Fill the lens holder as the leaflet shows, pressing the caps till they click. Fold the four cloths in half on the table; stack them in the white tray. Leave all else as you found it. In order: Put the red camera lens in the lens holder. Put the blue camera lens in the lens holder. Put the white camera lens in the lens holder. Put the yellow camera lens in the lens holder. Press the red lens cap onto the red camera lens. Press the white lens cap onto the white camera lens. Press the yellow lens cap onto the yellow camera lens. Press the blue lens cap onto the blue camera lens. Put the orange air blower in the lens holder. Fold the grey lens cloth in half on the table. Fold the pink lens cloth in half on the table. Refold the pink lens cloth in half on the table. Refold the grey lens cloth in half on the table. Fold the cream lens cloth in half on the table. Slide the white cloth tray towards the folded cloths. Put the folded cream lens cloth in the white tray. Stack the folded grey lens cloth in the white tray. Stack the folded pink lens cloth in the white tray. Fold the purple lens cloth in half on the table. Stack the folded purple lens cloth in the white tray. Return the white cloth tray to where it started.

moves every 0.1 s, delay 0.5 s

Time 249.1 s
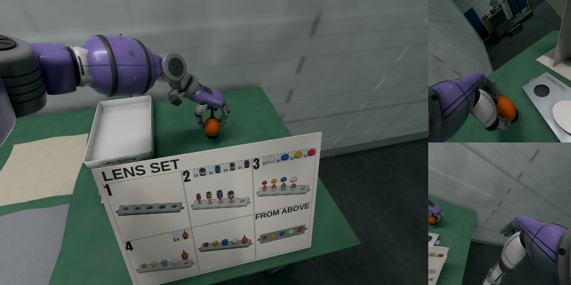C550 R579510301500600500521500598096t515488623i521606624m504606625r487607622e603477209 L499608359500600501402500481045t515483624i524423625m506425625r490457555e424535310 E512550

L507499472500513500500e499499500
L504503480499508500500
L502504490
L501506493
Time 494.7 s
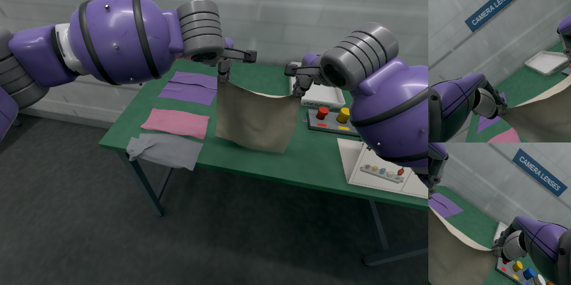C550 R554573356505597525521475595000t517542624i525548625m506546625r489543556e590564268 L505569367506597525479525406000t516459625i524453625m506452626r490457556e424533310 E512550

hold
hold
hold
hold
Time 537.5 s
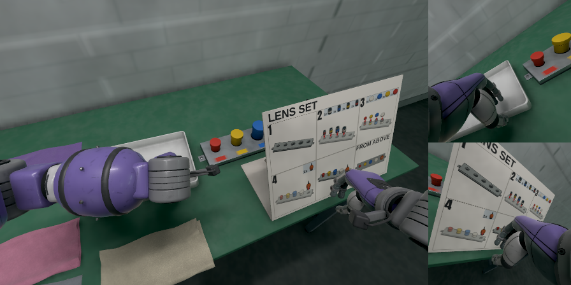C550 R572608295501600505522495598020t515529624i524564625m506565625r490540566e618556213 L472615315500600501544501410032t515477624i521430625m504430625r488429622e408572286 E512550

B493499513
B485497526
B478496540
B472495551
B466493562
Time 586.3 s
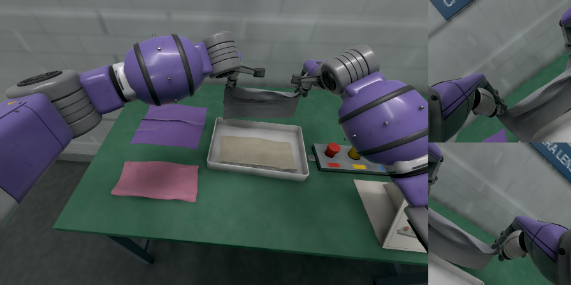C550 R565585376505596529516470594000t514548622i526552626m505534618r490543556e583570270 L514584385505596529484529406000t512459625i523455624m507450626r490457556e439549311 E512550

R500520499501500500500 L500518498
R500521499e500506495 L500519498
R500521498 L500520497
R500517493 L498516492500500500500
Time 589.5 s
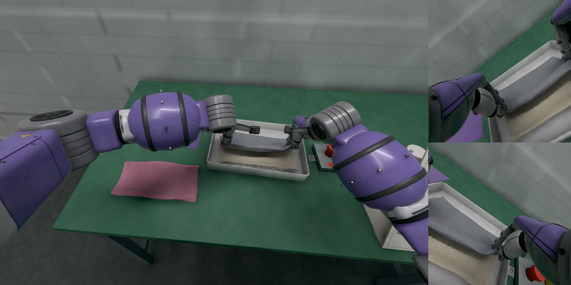C550 R561619346500600498517502599000t514549622i526552626m505534618r490543556e587581254 L509618351499600498484498401000t512458625i523455624m507449626r490457556e433563304 E512550

R499506494497500501500 L499506493497500500500
R499504496 L499504496497500500500
R500501498499500500500
R500500500
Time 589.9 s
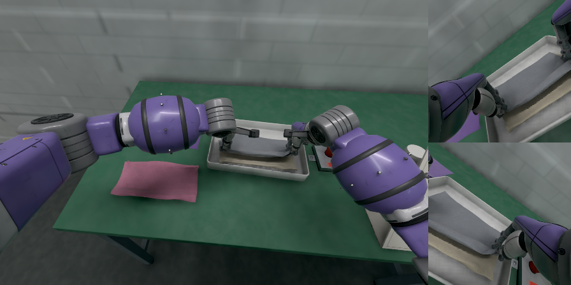C550 R560622342499600493517507598000t514549622i526552626m505534618r490543556e587582253 L508621347499600493484493402000t512458625i523455624m507449626r490457556e432565303 E512550

hold
R500500500
hold
Rt507534478i491476488m499495496 Lt509456474i493517490m497522485
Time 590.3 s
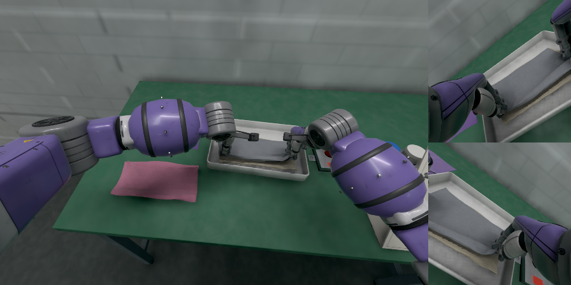C550 R560623340498599490517510598000t514549622i526552626m505534618r490543556e587582253 L508623345498599489484489402000t512458625i523455624m507449626r490457556e432565303 E512550

R500502500t505518489i495489495m501507501r500499504 L500501499t506473487i498504498m498510492r500501503
R500503500t502492500i498504499m502521506r500499505 L500502499t504500497i501489501m499493497r500503507
Rt501479502i499513500m502531508r500496508 Lt503514500i500481502m500486499r500502506
Rt501475503i499514499m502526508r500498507 Lt504517500i501481501m502486499r500501506
Rt498473504i498511498m501521507 Lt502517501i499485500m501489501r500500505
R500500499t499491501i499504499m500507501 L500500499t500506500i499495499m501497500
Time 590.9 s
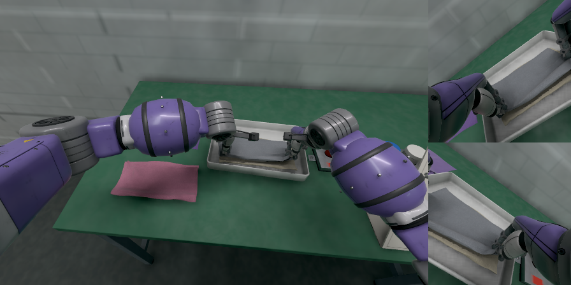C550 R560623340498599490517510598000t514549622i526552626m505535618r490543556e587582253 L508623345498599489484489402000t512458625i524454624m506449627r490457556e432565303 E512550

Rt500499500i500499500
R500500499t500504500 L500500499i500502500m500501500
Lt500499500
R500500499 L499500499
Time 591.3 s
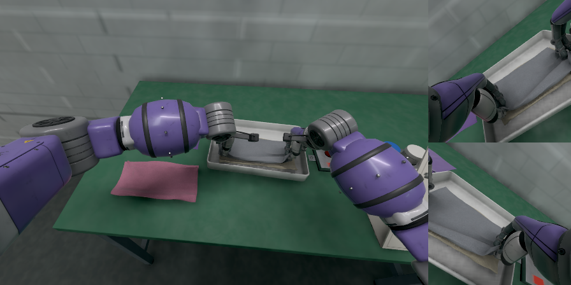C550 R560624340498599490517511598018t515530624i524565626m507562625r490539564e587582253 L508623345498599489484489402020t515470624i524435626m506435625r490460563e432565303 E512550

R499500496 L499500498
R499499494499500500500 L499499498
R499498494 L500498497499500500500
R499498494498500500500 L500498497
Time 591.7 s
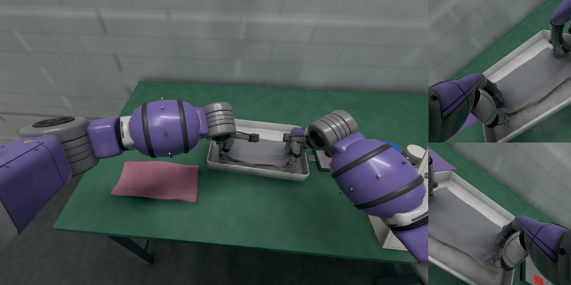C550 R560624340498599490517510598025t515526624i524566625m507567625r490540566e587582252 L508623344498599489484489402025t515473624i523433625m507433625r490460566e432565303 E512550

R498498493 L500498497499500501500
R498498493 L499498497498500501500
R499498493499500501500 L500498497
R500496494 L500496498
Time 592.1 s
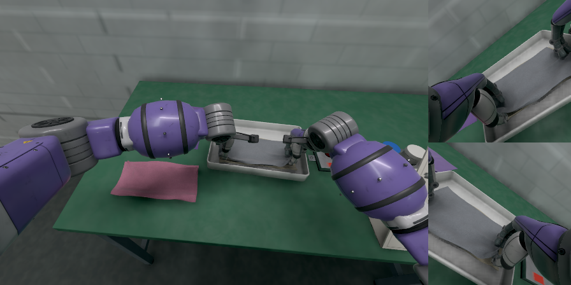C550 R560624338498599489517511598024t515527624i524566625m507567625r490540566e588583251 L508623343498599489484489402024t515473624i523434625m506433625r490460566e432565303 E512550

R500492496499500500500 L500493499
R500488498 L499490500e498493504
R499487499 L499489500
R499489499 L500491500
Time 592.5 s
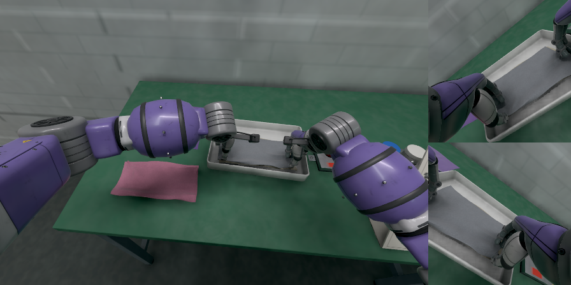C550 R559623335498599487517513598024t515527624i524566625m507567625r490540566e589583250 L507622342497599487484486402024t515473624i523434625m506433625r490460566e432565303 E512550

L500495500
hold
hold
hold
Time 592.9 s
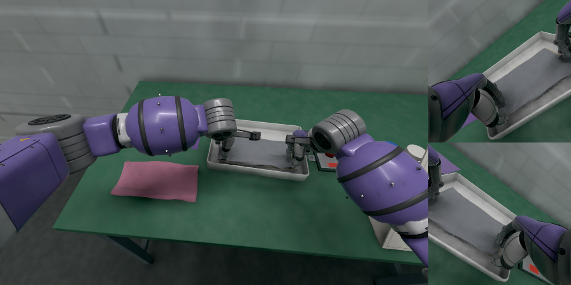C550 R559619333498599486517514598024t515527624i524566625m507567625r490540566e590582250 L507619341498599487484487402024t515473624i523434625m506433625r490460566e431563304 E512550

R501503510 L501503507
R503507520501500500500 L502507514501500500500
R503509524502500500500 L502509517
R502508523 L502508516502500499500
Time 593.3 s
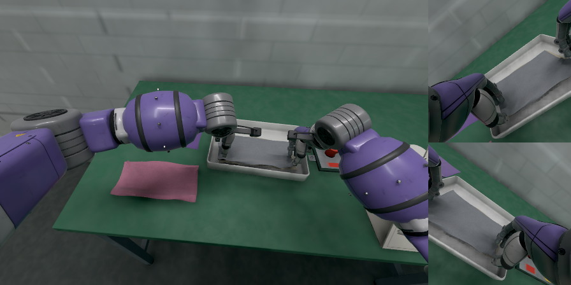C550 R558617333498599486517514598024t515527624i524566625m507567625r490540566e590581250 L507617341497599487484486402024t515473624i523434625m506433625r490460566e431562304 E512550

R501507524502500499500 L502507516
R500508523502500499500 L501508515502500500500
R500508515 L500508510
R500507505501500500500 L500507503
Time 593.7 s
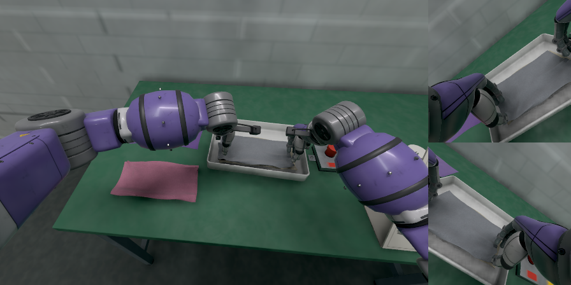C550 R559619340498599487516513598024t515527624i524566625m507567625r490540566e587581254 L508619346497599487484487402024t515473624i523434625m506433625r490460566e433563304 E512550

R500507500 L501506500
R500508499 L501507499
R500507500 L500508500
R500507500 L499508500
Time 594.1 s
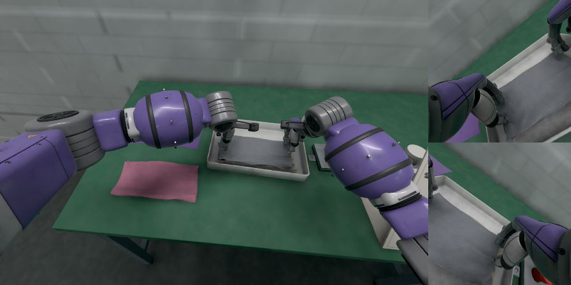C550 R560623349499599489517511598024t515527624i524566625m507567625r490540566e583580260 L508623352498599489484489402024t515473624i523434625m506433625r490460566e435564304 E512550

R501507500e501499499 L500507500
R501507500 L500507500
R501504502 L500504502
R500503502 L500502503
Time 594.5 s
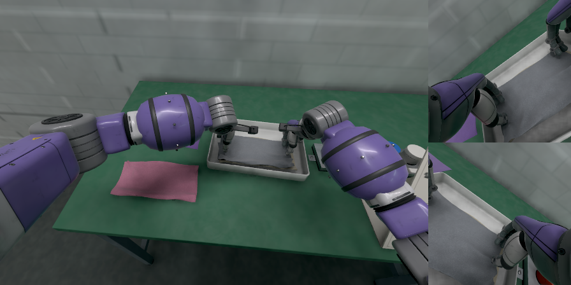C550 R560626349498599490516511598024t515527624i524566625m507567625r490540566e582581259 L509626352498599490484489402024t515473624i523434625m506433625r490460566e436565304 E512550

R501502503 L500501505
R501501504 L501501505
R501501505 L501501505i501498501m500500501
R501501504i500502501 L501501505
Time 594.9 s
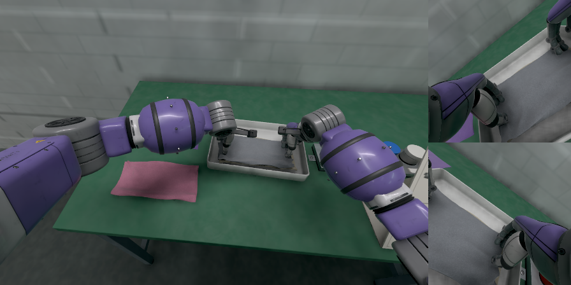C550 R560628350498599490517510598023t515527624i524565625m507566625r490540566e582581260 L509628353498599490484490402024t515473624i523435625m506434625r490460566e437566303 E512550

Ri500503501 Lm500499501
R500501501
Ri500503500m500502501 L500502501i500497500
hold
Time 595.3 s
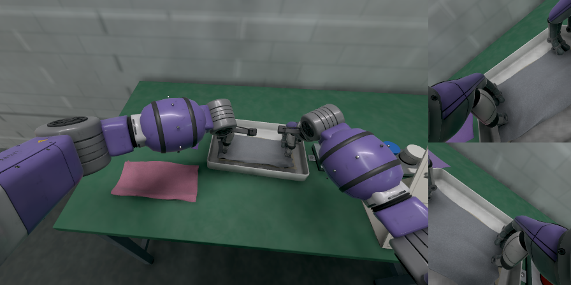C550 R560628351499599490517510598023t515527624i524565625m506565625r490540566e581581261 L509628355498599490484490402023t515473624i523435625m506434625r490460566e438566304 E512550

Ri500503500 L500501501499500500500i500496500m500498500
R500500501496500501500 L500500501496500500500m500497501
R500499502493500501500m499502501 L500499502494500501500e505493505
R500498503492500501500 L500498503492500502500i501497501
R501498503492500501500 L500498502492500501500
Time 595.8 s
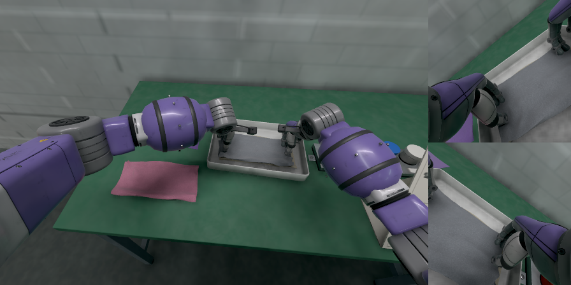C550 R560628352499599490516510598024t515527624i524566625m506566625r490540566e581580261 L509628355498599490484490402023t515473624i524435625m506435625r490460566e438566304 E512550

R501498503495500501500m500501500 L501498502495500500500i500499501
R500499503i500499500 L501499504
R501499504m501500500 L501500505i500501500m500501500
R501500505i500498500m501499500 L501500505i500501500
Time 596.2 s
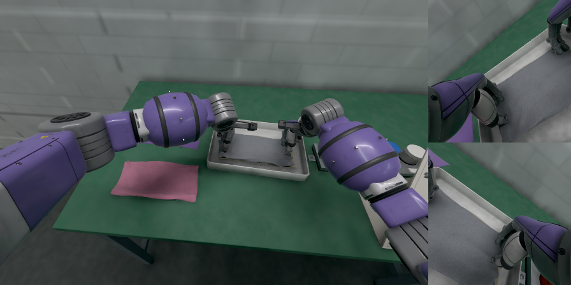C550 R560628352497598482516518597025t515527624i523567625m506567626r490540566e580578265 L509628355497598482484482403025t515473624i524432625m506433625r490460566e440564305 E512550

Li500502499
hold
hold
R500500500
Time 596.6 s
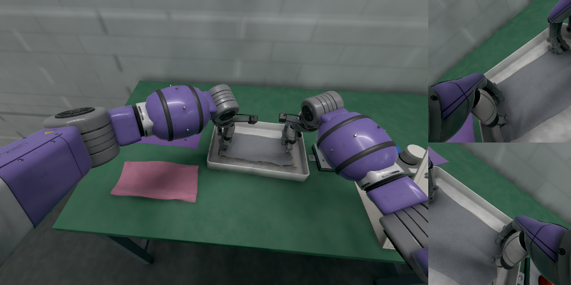C550 R561627353496597478516522596025t515527624i523567625m506568626r490540566e578576268 L509627357496597478484478404026t515473624i524432626m506432626r490460566e442563306 E512550

hold
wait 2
L499501500
hold
hold
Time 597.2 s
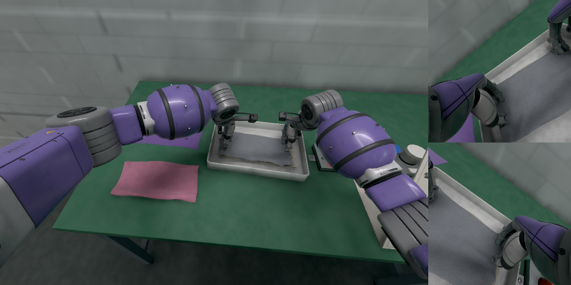C550 R561627354497597478516522596024t515527624i523566625m507567626r490540566e578576268 L509627357497597478484478404024t515473624i524434625m506433626r490460566e443563306 E512550

Lm500500499
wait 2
L500499499
R500501501 L500499500
L500499502
R500500502 L501500504
R500500502 L501500504
R500500502 L501500503
R500500503 L500500503
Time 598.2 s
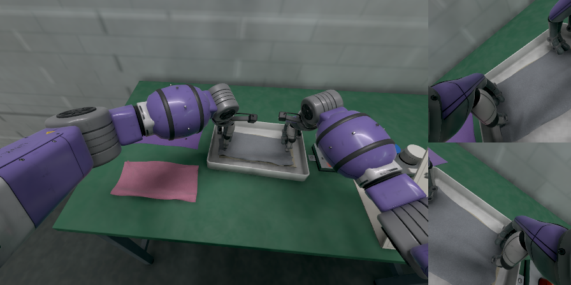C550 R561627354496597478516522596024t515527624i523566625m507566626r490540566e577576268 L509627357496597478484478404024t515473624i524434625m506433625r490460566e442563306 E512550

L500500503
hold
hold
hold
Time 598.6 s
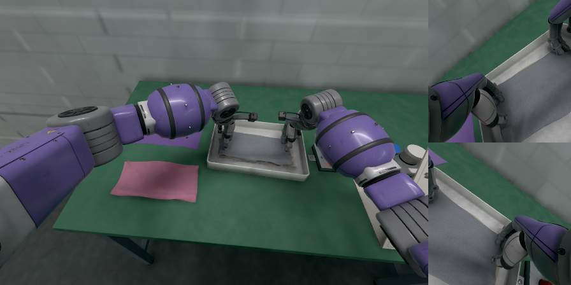C550 R561627354496597478516523596024t515527624i523566625m507566626r490540566e577575269 L509627359497597478484478404024t515473624i524434625m506433625r490460566e443563306 E512550

R500497499t500495500i500506500m500505500 L499496499t500507500i500493500m500493500
R500494498t500491500i500509500m500509500 L499493498t500509500i500491500m500491500
R500492498 L499492498
R499493497 L499493497
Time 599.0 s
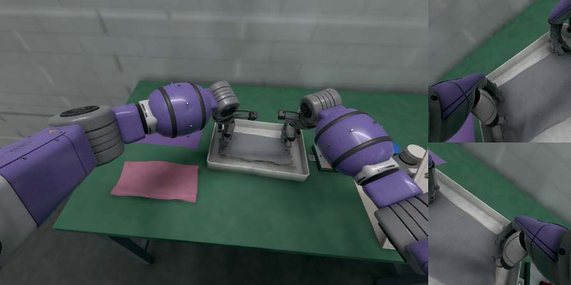C550 R561627355496597478516522596024t515527624i523566625m507566626r490540566e576575269 L510627360497597478484478404024t515473624i524434625m506433625r490460566e444562306 E512550

R499496492503500500500 L498497495503500500500
R499500486507500499500 L498501492507500499500
R499502483509500498500 L497503489509500499500
R498501484509500499500 L498502489509500499500
R497502484508500499500 L498503490508500499500
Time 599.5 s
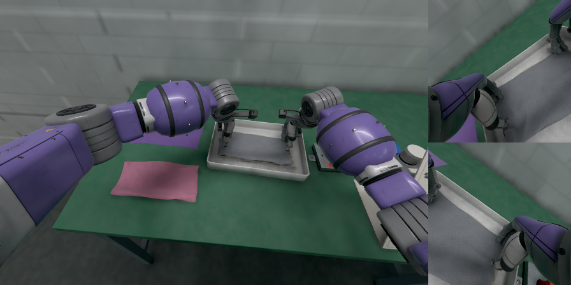C550 R561625354497597478516522596040t515520624i523574625m507575626r490540566e578575269 L509624359497598478484478404041t515481624i524425625m506425625r490460566e442561307 E512550

R497502484508500499500 L498503492508500498500e489503496
R498501490505500499500 L498503494
hold
R500500500
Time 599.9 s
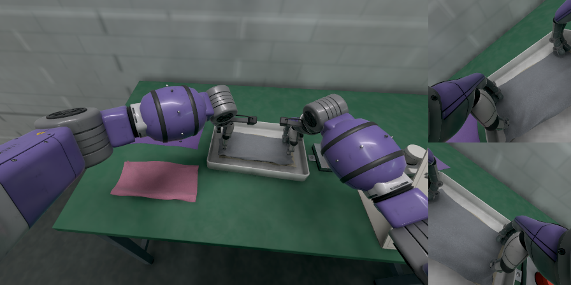C550 R560625348498599490517510598041t515519624i523575625m507575626r490540566e583581259 L508625355498599490484490402042t515482624i524425625m506425625r490460566e436564305 E512550

hold
hold
R500502500 L501501501
R500505500 L501503502
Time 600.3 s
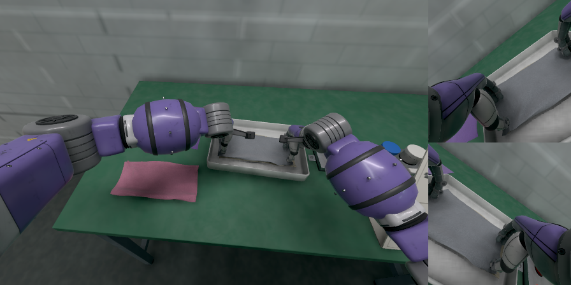C550 R559625344500600498517502599041t515519624i523575625m507575626r490540566e586584253 L508625353500600497484497401042t515482624i524425625m506425625r490460566e433565303 E512550

R501507500 L500505502
R501507500 L499505501
R500506500 L499505501
R499505500 L500505501
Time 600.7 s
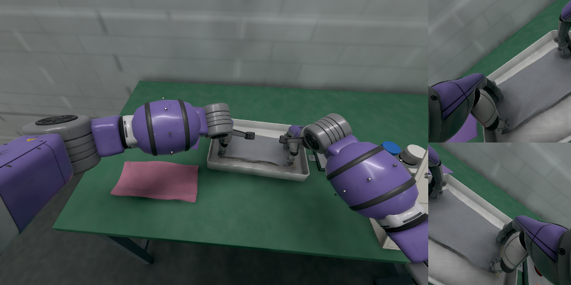C550 R559625344500600497517503599041t515519624i523575625m507575626r490540566e586584252 L508626353500600497484497401042t515482624i524425625m506425625r490460566e433565303 E512550

R499503501
R500502500
hold
Lm500500501
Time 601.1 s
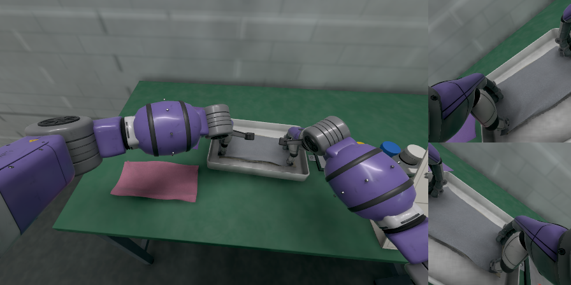C550 R560628344500600497517503599041t515519624i523575625m507575626r490540566e585584252 L508627354500600497484497401042t515482624i524425625m506425625r490460566e434566303 E512550

Li497492500m498492500
Ri500501500m500501500 Li497485500m498482501
Li497491501m498481502
Li499496501m499481500
Ri501501500 Li500498501m499483499
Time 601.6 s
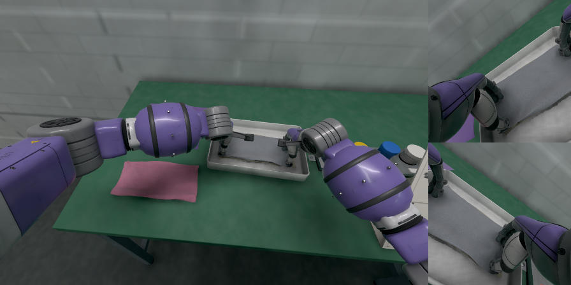C550 R559628344500600498517502599041t515519624i523575625m506575625r490540566e585584252 L508628354500600497484497401042t515482624i524425625m506425625r490460566e434566303 E512550

Li500496501m500487499
Rm499501501 Li500495501
Li500495500
L500501500500500500500i500494499
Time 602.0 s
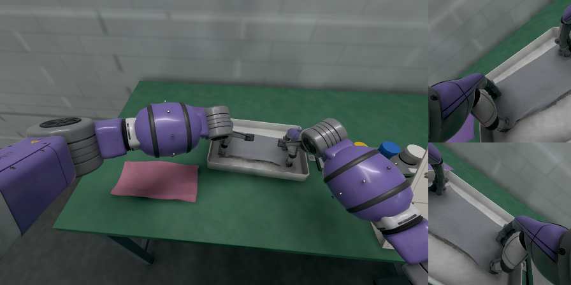C550 R559628344500600498517502599042t515518624i523575625m506575625r490540566e585584252 L508628354500600497484497401054t515480624i521413626m504409626r490460566e434566303 E512550

Li500493499
L500501501
Li500497500
Ri499500500m501501500 Li500496499
Ri497508500m498509500 L500501500i500495499
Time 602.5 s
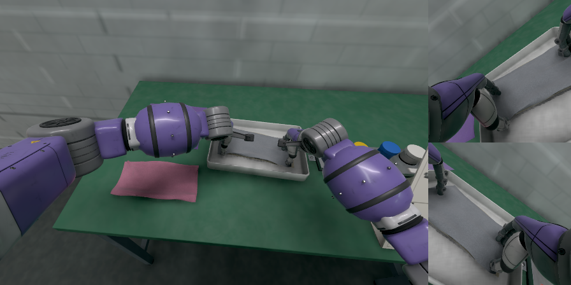C550 R559628344500600498517502599042t515518624i524576625m506575625r490540566e585584252 L508628354500600497484497401065t515482624i521408627m504397625r490460566e434566303 E512550

Ri497514500m498514500
hold
Ri499507500
hold
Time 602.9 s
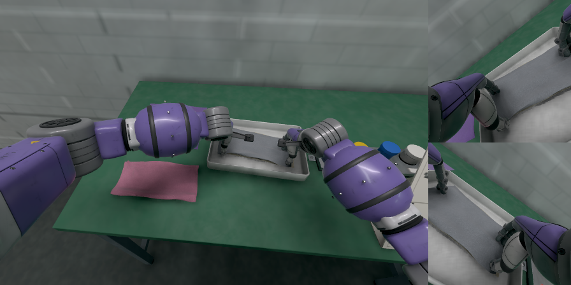C550 R559628344500600498517502599042t515518624i524576625m506575625r490540566e585584252 L508628354500600498484498401068t515482624i521400626m505397625r490460566e434566303 E512550

hold
hold
hold
hold
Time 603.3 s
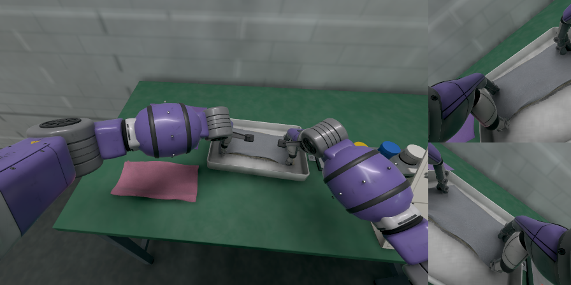C550 R559628344500600498517502599055t515518624i521589625m504587625r490540566e585584252 L508628354500600498484498401071t515482624i521396625m505397625r490460566e434566303 E512550

hold
R500501499 L499501497
R500501497 L499500494
R500501496 L499501492
R500502496 L499501492
R500502496 L498501492
R500502496e504498498 L498501493
R500502496 L499500493
R500500497 L499498493
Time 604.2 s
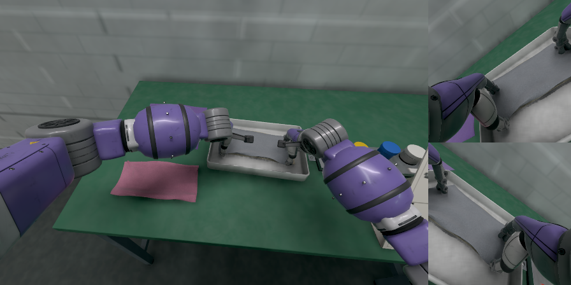C550 R559628344500600498517502599056t515518624i521589625m504589625r490540566e585585251 L507628352500600498484498401071t515482624i521396625m505396625r490460566e433567302 E512550

R500492498 L499490495
R500483499 L499481498
R500477501 L500477500
R500479500 L501478501
